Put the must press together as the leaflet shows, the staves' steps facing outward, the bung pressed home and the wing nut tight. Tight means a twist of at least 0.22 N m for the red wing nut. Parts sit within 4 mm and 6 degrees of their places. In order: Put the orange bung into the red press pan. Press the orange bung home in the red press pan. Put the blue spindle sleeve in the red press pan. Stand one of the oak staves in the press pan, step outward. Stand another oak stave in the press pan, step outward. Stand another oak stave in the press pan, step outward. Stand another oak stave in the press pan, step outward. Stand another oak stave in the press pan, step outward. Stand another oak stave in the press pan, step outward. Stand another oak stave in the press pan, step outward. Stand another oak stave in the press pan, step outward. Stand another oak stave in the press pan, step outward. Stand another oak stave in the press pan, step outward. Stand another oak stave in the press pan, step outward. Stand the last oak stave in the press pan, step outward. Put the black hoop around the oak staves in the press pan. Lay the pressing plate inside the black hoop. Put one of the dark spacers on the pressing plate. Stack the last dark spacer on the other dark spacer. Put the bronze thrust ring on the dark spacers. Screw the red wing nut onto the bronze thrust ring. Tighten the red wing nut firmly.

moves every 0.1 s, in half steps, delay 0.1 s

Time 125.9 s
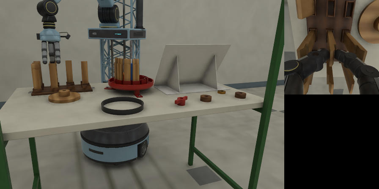C516 R380539542502600493536493407005t500485677i530625657m500513679r470625657e415377604

R500484500t500511494i500493506r500493506
R500454500t500512495i500492506m500482492r500492506
R504418499i500492506m500482492r500492506e530458540
R516390499i500492506r500492506e540446555
R541384496502496499500i500492505r500492505e550442563
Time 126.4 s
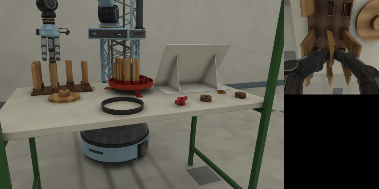C516 R380531542502600493536493407003t500485675i530614666m500512678r470615665e418373609

R570394493502492499500i500492505r500492505e556448561
R596414492502488499500i500493504r500492505
R614428490501486502500i500493504r500492505
R620438491501486502500i500494503r500492504
R624444491502486499500
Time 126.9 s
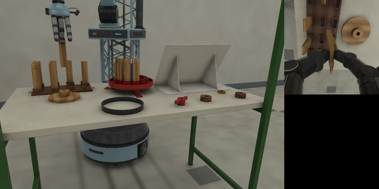C516 R398507541503600493542492410003t500485676i530603673m500512678r470603673e431360624

R626448489502486499500i500496502
R626452489502484499500i500496501r500496501
R629456490500484500500
R629460490502484499500i500497501r500498501e543490524
R631466490502486499500e544494518
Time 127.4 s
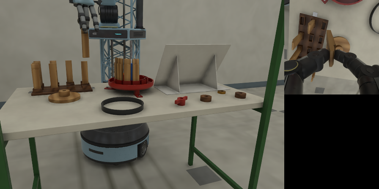C516 R430494539503600494554493416003t500485676i530596676m500512678r470595676e442355633

R633470489502486499500e542498512
R633476489499484498500
R633482489499484498500
R636488490500484500500
R636494490502484499500
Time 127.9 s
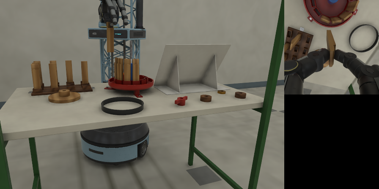C516 R463487536504600494564493424003t500485676i530595676m500512678r470595676e452354636

R636502490501484497500
R633508489499484498500e553522481
R622526494499486498500
R607552500499486498500
R567578505499490498500
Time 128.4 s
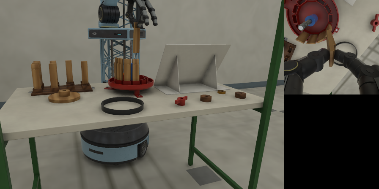C516 R497488534505600495574493433003t500485676i530595676m500512678r470595676e465359632

R530592511
R498598518499498498500
R483598521
R476590519
R480572516
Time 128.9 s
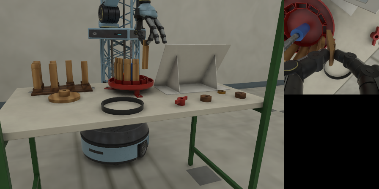C516 R505510537505600496577493437003t500485676i530594676m500512678r470595676e471367623

R486548512
Re508508494
R497504502500500500500
hold
hold
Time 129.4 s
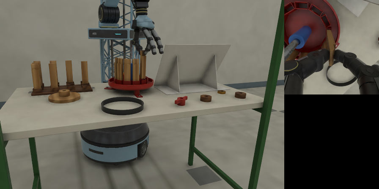C516 R503521540506600495577493437003t500485676i530594676m500512678r470595676e472370619

hold
hold
R500502500497500499500
R500508500494500499500
R499514503
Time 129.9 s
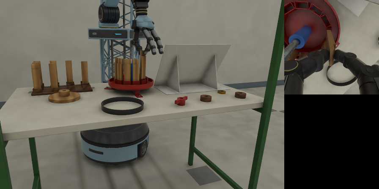C516 R502522540506600495577492437003t500485676i530594676m500512678r470595676e472370619

R500520500
R500528500
R500534500
R498534501
R498532501
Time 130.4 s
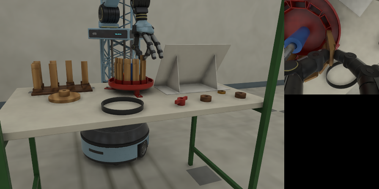C516 R502528540506600493577491437003t500485676i530594676m500512678r470595676e473372617

R500524500
R500516500
hold
hold
hold
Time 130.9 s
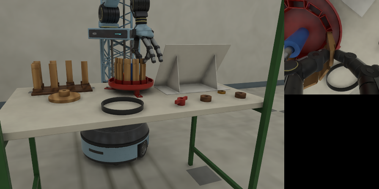C516 R502532540506600493577491437003t500486675i530594676m500512678r470595676e474375614

Rt500508497m500486494
R500504500t500503499m500495498
R500502500t500499500m500501500
hold
R498500501t500499500
Rt500499500m500500499
R500494500t500497500m500502500
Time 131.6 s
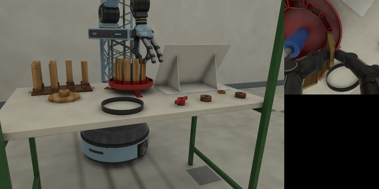C516 R502532540506600493577491437007t500484676i530594676m500514679r470595676e474375614

R500488500t500492500i500510495m500507500r500510495
R500464500t500492500i500519489m500508500r500517491
R498436501t500495500i500520488m500505500r500520488
R496402501i500519487r500516489
R486382497500502500500i500513490r500514489
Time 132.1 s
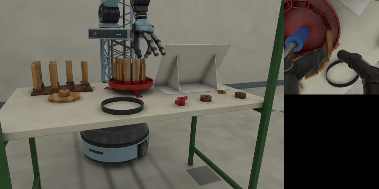C516 R502523540506600493577491437021t500477676i530612666m500521678r470612667e472371618

R458380495502506499500r500510492
R428396491502512499500i500505496e459456550
R396430486503518501500
R380460487503520501500i500502499r500502499
R367488496503522501500
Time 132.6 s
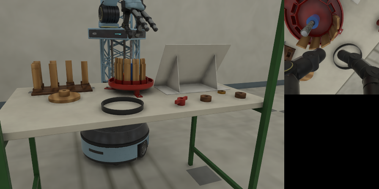C516 R486499538506600493571491430021t500477676i530624657m500521678r470624658e463359631

R364506506501524502500
R367522518501524502500
R374534525501524502500
R377546533503524501500
R382554539503522501500e471504486
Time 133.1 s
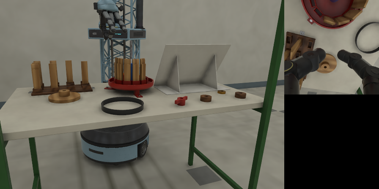C516 R453503540505600493555491417021t500477676i530625657m500521678r470625657e451357631

R388562545501520502500
R394568548501520502500
R400570549501520502500
R411570546501518502500
R435562537501512502500
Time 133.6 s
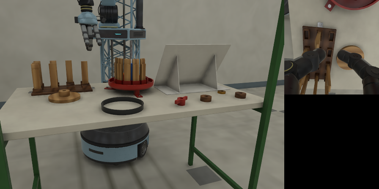C516 R426519552503600494540493408021t500477676i530625657m500521678r470625657e442359626

R461550524500508500500
R483530511
hold
hold
hold
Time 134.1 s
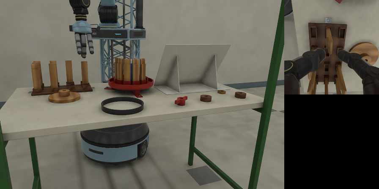C516 R419528556503600493535493407021t500477676i530625657m500521678r470625657e436362620

hold
R500526500
R501550502t500501500m500498500
R500562500t500505500m500495500
R502548499m500495500
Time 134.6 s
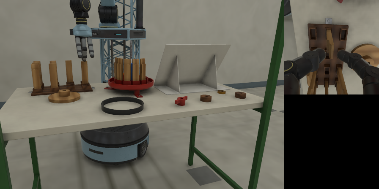C516 R419535556503600494535493407020t500477676i530625657m500520678r470625657e435365617

R500526500t500505500m500494500
R501510502t500505500m500494500
Rt500505500m500494500
Rt500505500m500494500
Rt500501499m500496498
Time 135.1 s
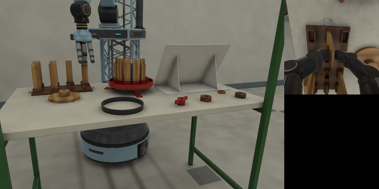C516 R419540556503600494535493407006t500483676i530625657m500513679r470625657e433369612

Rt500505497i500498502m500490495r500497503
Rt500509496i500493506m500484492r500493506
R500494500t500511495i500491508m500483492r500493506
R500466500i500491507r500492506
R500432500t500511496i500492506r500492506e525462548
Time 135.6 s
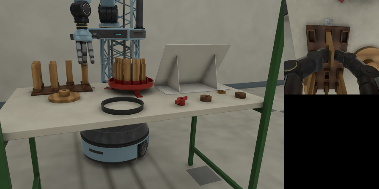C516 R419539556503600494535493407003t500484675i530618663m500511678r470619662e433368612

R504394502500502500500i500493505r500492506
R512374507500506500500i500497502r500492505
R532384519501518502500r500492505
R551408533501532502500i500501499r500492505
R569438538501540502500r500492505
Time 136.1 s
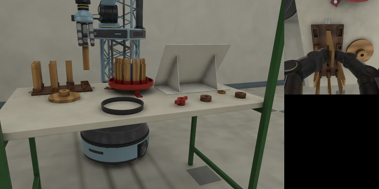C516 R423513558502600493527492404003t500485675i530606672m500511678r470607670e440356631

R576464540501544502500
R580486543503546501500
R583496540502548499500
R583496533500548500500
R582496529500548500500
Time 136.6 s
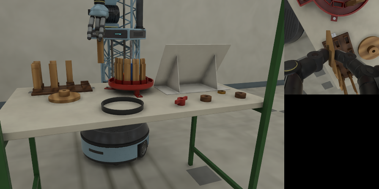C516 R443506568499600493488492401003t500485675i530603673m500511678r470600675e451350647

R584498520503550501500
R588498512502554499500
R592498507500556500500
R599496500500560500500e571514515
R607496490500566500500
